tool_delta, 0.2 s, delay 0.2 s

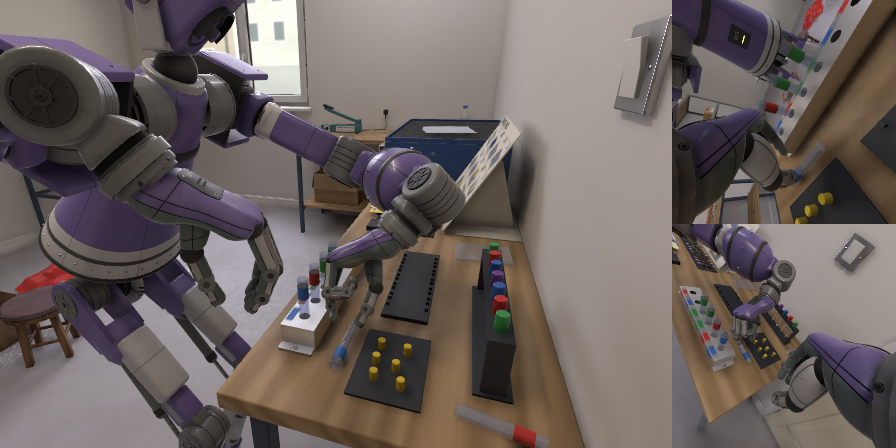R -110 206 332, 0 100 0, 98 0 19, 19, tips 15 30 125, 21 64 125, 4 64 125, -12 64 122. L 10 336 467, -18 87 -47, 94 0 -35, 14, tips 15 -27 124, 15 -67 125, 7 -44 74, -10 -40 66. Base. Camera 1190, -1 37 93, 100 2 0

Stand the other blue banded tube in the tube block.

R500500500500500500501t500500500i500500500m500500500r500500500 L511500521499500499501t500500500i500501500m500500500r500500500
